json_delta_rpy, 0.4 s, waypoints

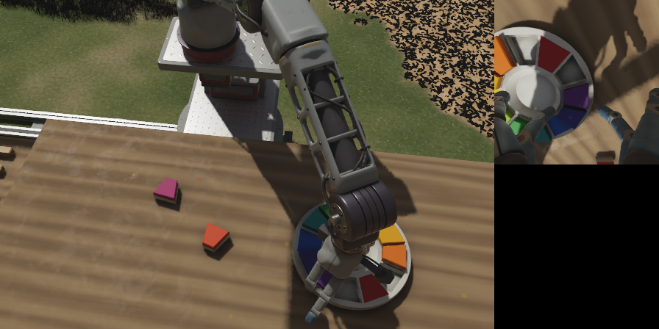R 917 356 906, 0 0 -100, 83 -56 0, 126, tips 18 -98 131, 18 104 128, -18 43 146, -18 -43 147. Camera 1249 226 1716, -57 -7 -82, -12 99 0

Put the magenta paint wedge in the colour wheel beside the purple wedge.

{"arm": {"position": {"x": -68.8, "y": -141.1, "z": 23.6}, "rotation": {"roll": 0.0, "pitch": 0.3, "yaw": 9.2}, "thumb": {"thumb_x": 0.0, "thumb_y": 0.5, "thumb_z": 0.6}, "index": {"index_x": 0.0, "index_y": 0.4, "index_z": -0.2}, "middle": {"middle_x": 0.0, "middle_y": 0.1, "middle_z": -0.1}, "ring": {"ring_x": 0.0, "ring_y": 0.4, "ring_z": 0.0}}}
